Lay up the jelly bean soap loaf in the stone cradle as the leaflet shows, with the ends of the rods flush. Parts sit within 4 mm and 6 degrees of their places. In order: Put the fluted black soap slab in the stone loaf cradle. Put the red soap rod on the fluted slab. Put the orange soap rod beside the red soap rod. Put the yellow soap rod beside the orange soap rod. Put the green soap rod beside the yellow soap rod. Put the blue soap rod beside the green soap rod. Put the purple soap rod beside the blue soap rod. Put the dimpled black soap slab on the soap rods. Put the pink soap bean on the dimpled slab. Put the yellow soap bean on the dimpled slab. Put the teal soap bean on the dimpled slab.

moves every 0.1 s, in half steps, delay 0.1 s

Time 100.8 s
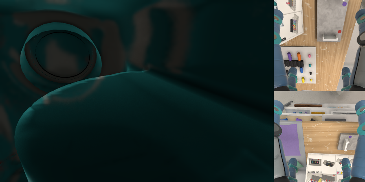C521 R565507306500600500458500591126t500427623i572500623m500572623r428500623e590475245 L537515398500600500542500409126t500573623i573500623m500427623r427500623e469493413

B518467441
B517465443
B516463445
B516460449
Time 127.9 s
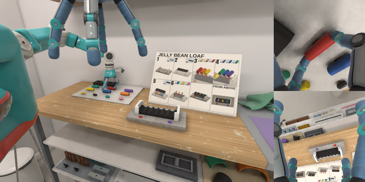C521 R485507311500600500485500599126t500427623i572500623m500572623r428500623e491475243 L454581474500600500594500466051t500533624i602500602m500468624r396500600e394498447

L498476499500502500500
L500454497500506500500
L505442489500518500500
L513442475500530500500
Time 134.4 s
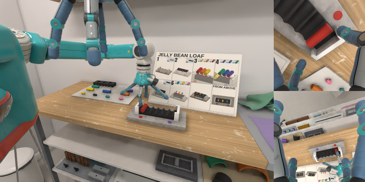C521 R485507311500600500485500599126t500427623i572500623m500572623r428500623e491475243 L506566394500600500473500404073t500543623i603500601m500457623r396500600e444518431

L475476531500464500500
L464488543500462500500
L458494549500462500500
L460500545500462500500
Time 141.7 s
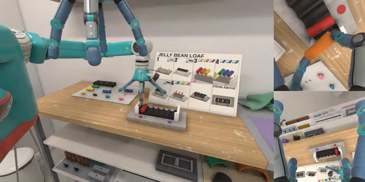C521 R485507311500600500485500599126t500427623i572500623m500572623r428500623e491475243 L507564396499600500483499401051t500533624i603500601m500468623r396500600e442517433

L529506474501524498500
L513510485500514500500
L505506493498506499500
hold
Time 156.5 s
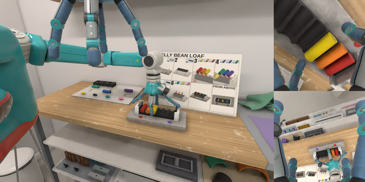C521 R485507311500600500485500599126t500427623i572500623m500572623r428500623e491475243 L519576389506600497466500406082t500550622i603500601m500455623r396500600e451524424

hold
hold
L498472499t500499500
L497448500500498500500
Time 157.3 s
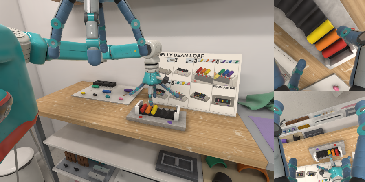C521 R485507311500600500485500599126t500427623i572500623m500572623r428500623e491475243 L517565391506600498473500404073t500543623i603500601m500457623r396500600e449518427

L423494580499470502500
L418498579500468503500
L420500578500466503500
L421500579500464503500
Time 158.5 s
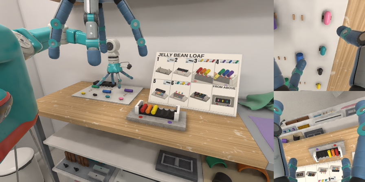C521 R485507311500600500485500599126t500427623i572500623m500572623r428500623e491475243 L467565441502600501553500415073t500543623i603500601m500457623r396500600e395494446

L424502578499464502500
L427502581499462502500
L427504581499464502500
L423504580499466502500
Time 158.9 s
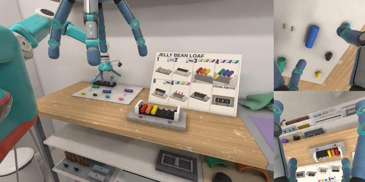C521 R485507311500600500485500599126t500427623i572500623m500572623r428500623e491475243 L450566458501600501575500434073t500543623i603500601m500457623r396500600e387480442

L423504580500470500500
L425506577500472500500
L430516573499472502500
L438526566499472502500
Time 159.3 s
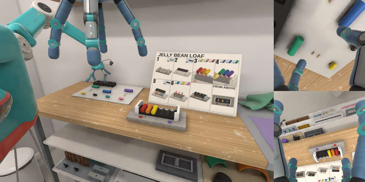C521 R485507311500600500485500599126t500427623i572500623m500572623r428500623e491475243 L434568475501600500588499453073t500543623i603500601m500457623r396500600e384475439

L457534546500482500500
L475532524502492501500
L489518509
hold
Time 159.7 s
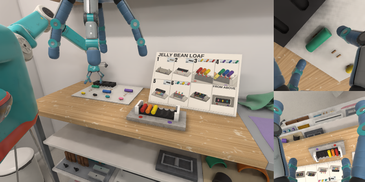C521 R485507311500600500485500599126t500427623i572500623m500572623r428500623e491475243 L424574485500600499594500466073t500543623i603500601m500457623r396500600e385479441

L498498499500500500500
hold
hold
L500502497
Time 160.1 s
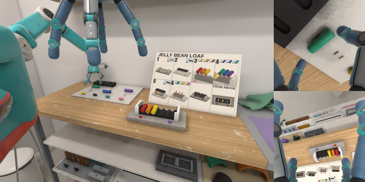C521 R485507311500600500485500599126t500427623i572500623m500572623r428500623e491475243 L423576486500600500594500467073t500543623i603500601m500457623r396500600e385480441

L501510496
L498514496
L497512498
L498512499
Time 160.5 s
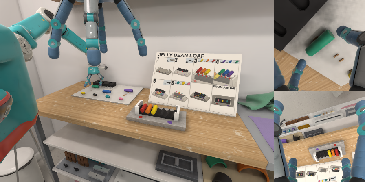C521 R485507311500600500485500599126t500427623i572500623m500572623r428500623e491475243 L423578485500600500594500467073t500543623i603500601m500457623r396500600e385481442

L498512499
L498508499
hold
hold
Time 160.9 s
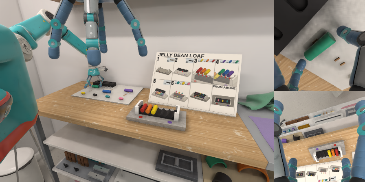C521 R485507311500600500485500599126t500427623i572500623m500572623r428500623e491475243 L423581485500600500594500467073t500543623i603500601m500457623r396500600e385483443

hold
Lt500488500m500511499
Lm500511499
Lm500510500
hold
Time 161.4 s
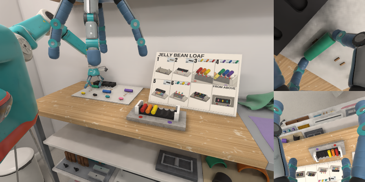C521 R485507311500600500485500599126t500427623i572500623m500572623r428500623e491475243 L423581485500600500594500467056t500534623i603500601m500465623r396500600e385483443

Lt500498500m500505501
Lt500497500m500507500
Lt500496500m500509499
Lt500494499m500511497
Lt500493499m500512497
Lt500492498
hold
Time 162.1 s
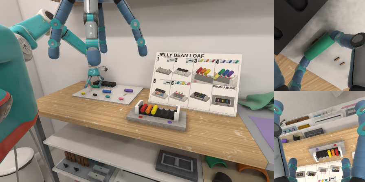C521 R485507311500600500485500599126t500427623i572500623m500572623r428500623e491475243 L423581485500600500594500467052t500533624i603500601m500468624r396500600e385482442

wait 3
L500498500
hold
hold
L500474500500502500500
L502450497500506500500
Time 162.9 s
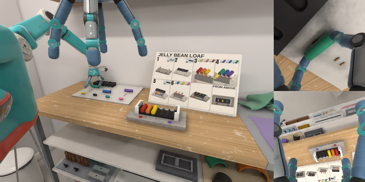C521 R485507311500600500485500599126t500427623i572500623m500572623r428500623e491475243 L423581485500600500594500466052t500533624i603500601m500468624r396500600e385483443

L520434480500518500500
L540432458498530499500
L559450442497532500500
L572474431499530502500
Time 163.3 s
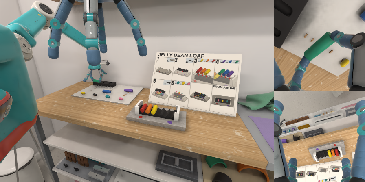C521 R485507311500600500485500599126t500427623i572500623m500572623r428500623e491475243 L430568479500600499588500452052t500533624i603500601m500468624r396500600e384475439

L578490426499532502500
L580494422497532500500
L577496420497532500500
L573496422500534500500
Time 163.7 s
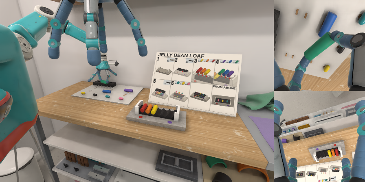C521 R485507311500600500485500599126t500427623i572500623m500572623r428500623e491475243 L447566462498600498574500432052t500533624i603500601m500468624r396500600e386479441

L574494425500536500500
L575494426497536500500e546568521
L576496424497536500500e560570516
L576496422499536502500
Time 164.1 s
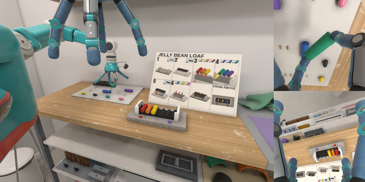C521 R485507311500600500485500599126t500427623i572500623m500572623r428500623e491475243 L464565446497600498553500415052t500533624i603500601m500468624r396500600e393492446

L576494422499536502500
L578492426500536500500
L578492426500534500500
L575492423500534500500
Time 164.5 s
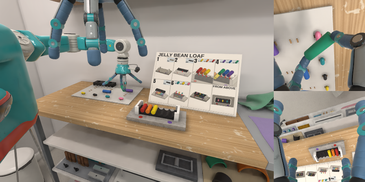C521 R485507311500600500485500599126t500427623i572500623m500572623r428500623e491475243 L482565430496600499527500404052t500533624i603500601m500468624r396500600e411507447

L572492424500534500500
L569492424500534500500
L571494425500534503500
L574496428500532503500
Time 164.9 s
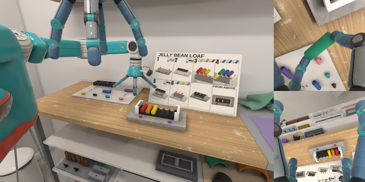C521 R485507311500600500485500599126t500427623i572500623m500572623r428500623e491475243 L498564413495600500502500400052t500533624i603500601m500468624r396500600e431515440

L576496424500528500500
L575496423501524498500
L571498425500524500500
L563502432500524500500
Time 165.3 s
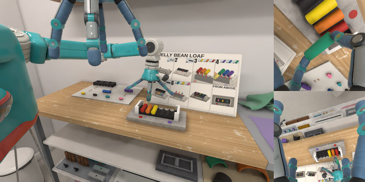C521 R485507311500600500485500599126t500427623i572500623m500572623r428500623e491475243 L515564397493600501481500402051t500533624i603500601m500468624r396500600e450517426

L545508451500520500500
L525512471501514498500
L509508487500508497500
hold
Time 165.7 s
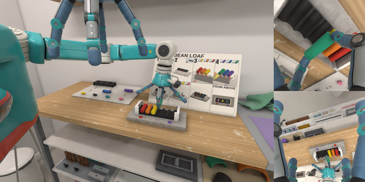C521 R485507311500600500485500599126t500427623i572500623m500572623r428500623e491475243 L524566387493600502468500405051t500533624i603500601m500468624r396500600e461518414

hold
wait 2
L498504499
L500510497
L498514496
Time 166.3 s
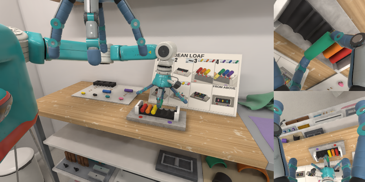C521 R485507311500600500485500599126t500427623i572500623m500572623r428500623e491475243 L525567387494600502467500406051t500533624i603500601m500468624r396500600e461518414

L497514498
L498512499
L498512499
L498512499
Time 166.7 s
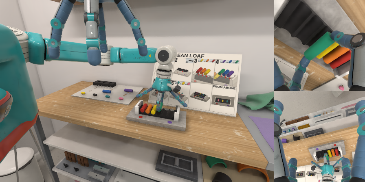C521 R485507311500600500485500599126t500427623i572500623m500572623r428500623e491475243 L524570387494600502467500406051t500533624i603500601m500468624r396500600e461520413

L498512499
L498514499
L498514499
L498506499
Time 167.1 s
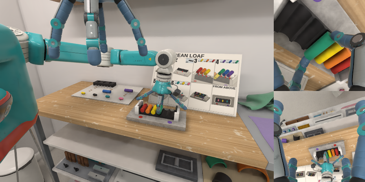C521 R485507311500600500485500599126t500427623i572500623m500572623r428500623e491475243 L525574387494600502467500406051t500533624i603500601m500468624r396500600e461521413

hold
hold
Lt500517499m500489500
Lt500519499m500488500
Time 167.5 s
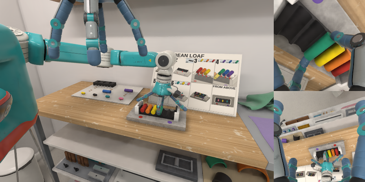C521 R485507311500600500485500599126t500427623i572500623m500572623r428500623e491475243 L525575387494600502467500406051t500532624i603500601m500468624r396500600e461522413

Lt500520499m500487501
Lt500507499m500491499
Lt500497500m500497499
Lt500492500m500501499
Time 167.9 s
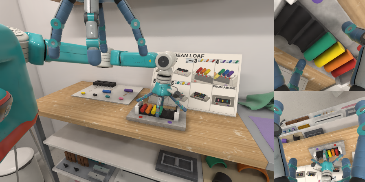C521 R485507311500600500485500599126t500427623i572500623m500572623r428500623e491475243 L525576387494600502467500406083t500552623i603500601m500456624r396500600e461522413

hold
Lt500496500
hold
hold
L497472500
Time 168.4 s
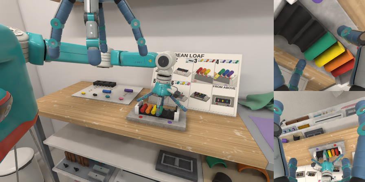C521 R485507311500600500485500599126t500427623i572500623m500572623r428500623e491475243 L525575387494600502467500406074t500544623i603500601m500456623r396500600e461522413

L496448502500498500500
L489440509500486500500
L476446520500474500500
L453464538500468500500
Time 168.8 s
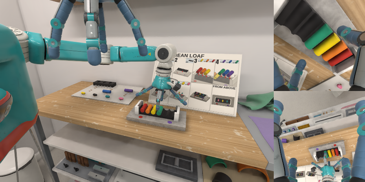C521 R485507311500600500485500599126t500427623i572500623m500572623r428500623e491475243 L524569387494600502469500405074t500544623i603500601m500456623r396500600e460518415

L433484553498464499500
L422496560498462499500
L424502561500462500500
L429502558501464498500
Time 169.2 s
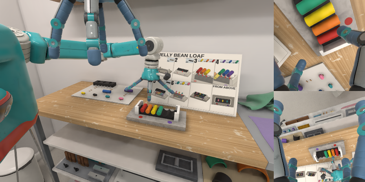C521 R485507311500600500485500599126t500427623i572500623m500572623r428500623e491475243 L511563398495600500498500400074t500544623i603500601m500456623r396500600e448517428

L436502555501464498500
L439502555498462499500
L439504555498462499500
L438504556501462498500
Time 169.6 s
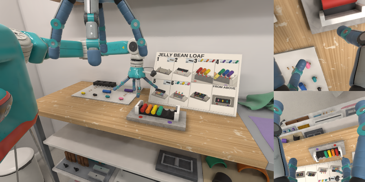C521 R485507311500600500485500599126t500427623i572500623m500572623r428500623e491475243 L496564410496600499526500403074t500544623i603500601m500456623r396500600e432515439

L436502558501462498500
L437502561500462500500
L436502562500462500500
L436502565501462498500
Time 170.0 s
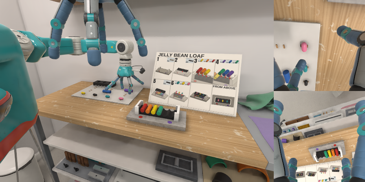C521 R485507311500600500485500599126t500427623i572500623m500572623r428500623e491475243 L484565421498600498550500413074t500544623i603500601m500456623r396500600e415510446

L437500568501462498500
L437500568500462500500
L437502571500462500500
L435506577503464500500
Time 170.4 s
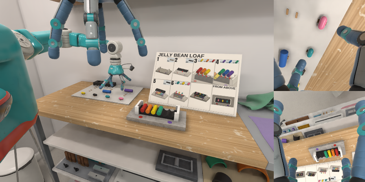C521 R485507311500600500485500599126t500427623i572500623m500572623r428500623e491475243 L468567437499600498575500434074t500544623i603500601m500456623r396500600e399499447

L433512580503466500500
L435520574501466498500
L444526561501468498500
L461530541502478501500
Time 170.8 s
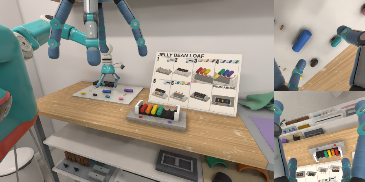C521 R485507311500600500485500599126t500427623i572500623m500572623r428500623e491475243 L454570454500600499590500457074t500544623i603500601m500456623r396500600e389486444

L478530524502488501500
L491518509
hold
L498496499
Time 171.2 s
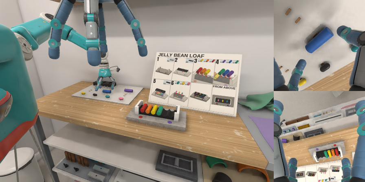C521 R485507311500600500485500599126t500427623i572500623m500572623r428500623e491475243 L449576460500600500594500467074t500544623i603500601m500456623r396500600e388486444

hold
hold
L500502500
L500510500
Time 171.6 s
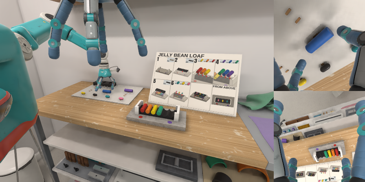C521 R485507311500600500485500599126t500427623i572500623m500572623r428500623e491475243 L449576460500600500594500467074t500544623i603500601m500456623r396500600e388486444

L499514502
L499512502
L500512500
L500510497
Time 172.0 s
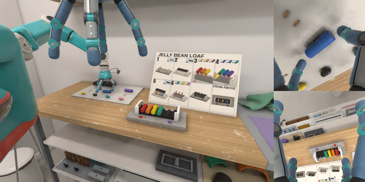C521 R485507311500600500485500599126t500427623i572500623m500572623r428500623e491475243 L449580460500600500594500467074t500544623i603500601m500456623r396500600e389488445

L500506497
L500500500
hold
hold
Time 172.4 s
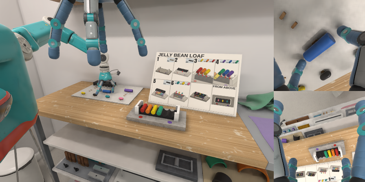C521 R485507311500600500485500599126t500427623i572500623m500572623r428500623e491475243 L449582460500600500594500467074t500544623i603500601m500456623r396500600e389490445

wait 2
Lt500488501m500511500
hold
Lt500490500m500511500
hold
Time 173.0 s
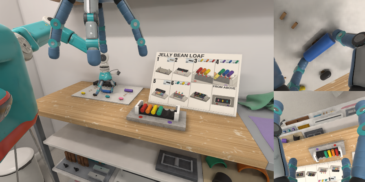C521 R485507311500600500485500599126t500427623i572500623m500572623r428500623e491475243 L449582460500600500594500467059t500535624i603500601m500463623r396500600e389490445

Lt500498499m500504499
Lt500497499m500506499
Lt500495498m500508498
Lt500494498m500510498
Lt500493498m500511497
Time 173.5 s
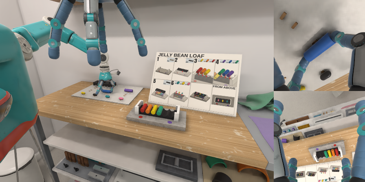C521 R485507311500600500485500599126t500427623i572500623m500572623r428500623e491475243 L449581460500600500594500467052t500533623i603500601m500467623r396500600e389490445

Lt500492498m500512497
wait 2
L498474499500504500500
L501450496500508500500
L513438485500520500500
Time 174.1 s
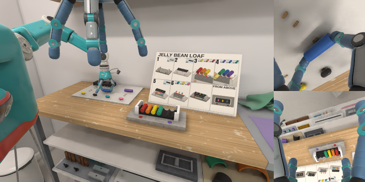C521 R485507311500600500485500599126t500427623i572500623m500572623r428500623e491475243 L449578460500600500594500465052t500532623i603500601m500467623r396500600e389488445

L527440470500530500500
L542452451500534500500
L557466435499536502500
L564480428499538502500
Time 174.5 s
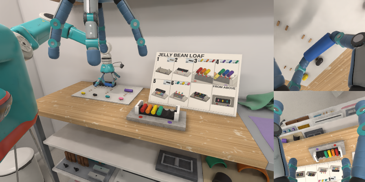C521 R485507311500600500485500599126t500427623i572500623m500572623r428500623e491475243 L455568454500600500585500448052t500532623i603500601m500467623r396500600e389485444

L564490428500536500500
L563494429498536499500
L563494429498536499500
L565494431500536500500
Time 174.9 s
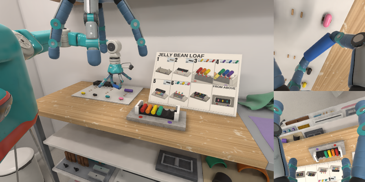C521 R485507311500600500485500599126t500427623i572500623m500572623r428500623e491475243 L471566436500600499565500424052t500532623i603500601m500467623r396500600e399500447

L563494432500538500500
L562494434501538498500
L561494435501536498500
L563496437500536500500
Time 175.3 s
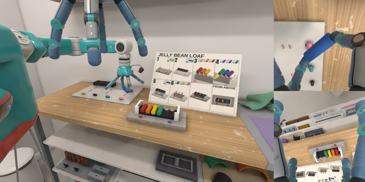C521 R485507311500600500485500599126t500427623i572500623m500572623r428500623e491475243 L486565422500600500541500409052t500532623i603500601m500467623r396500600e415512446

L566496439498536499500
L566494442498536499500
L565492443500536500500
L569490441501538498500
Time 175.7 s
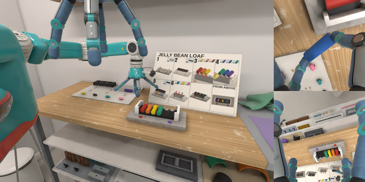C521 R485507311500600500485500599126t500427623i572500623m500572623r428500623e491475243 L499565410500600499518500402052t500532623i603500601m500467623r396500600e432518439

L572490441501538498500
L575492436500532500500
L579492434500528500500
L575496436500528497500
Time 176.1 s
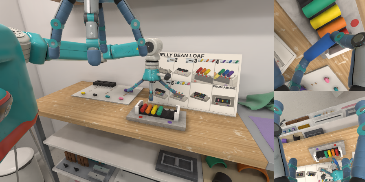C521 R485507311500600500485500599126t500427623i572500623m500572623r428500623e491475243 L518564395499600500488500401052t500532623i603500601m500467623r396500600e450519426

L568502443500530497500
L547508462501524498500
L524512477501514498500
L506508492
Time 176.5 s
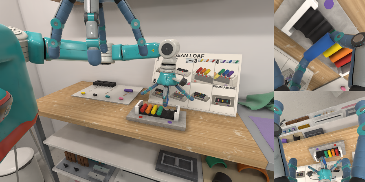C521 R485507311500600500485500599126t500427623i572500623m500572623r428500623e491475243 L531565385499600500469500405051t500532623i603500601m500467623r396500600e463518411

L500500497498502499500
hold
hold
L496504502
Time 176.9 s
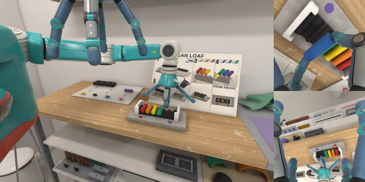C521 R485507311500600500485500599126t500427623i572500623m500572623r428500623e491475243 L531566384500600500467500406051t500532623i603500601m500467623r396500600e463518410

L496512502
L496514502
L497514500500502500500
L498514499
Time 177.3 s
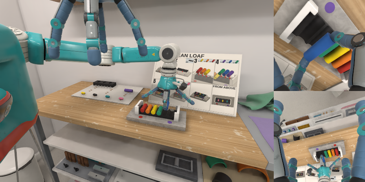C521 R485507311500600500485500599126t500427623i572500623m500572623r428500623e491475243 L531569385500600500467500406051t500532623i603500601m500467623r396500600e463519410

L498514499
L497512500
L497512500
L497512500
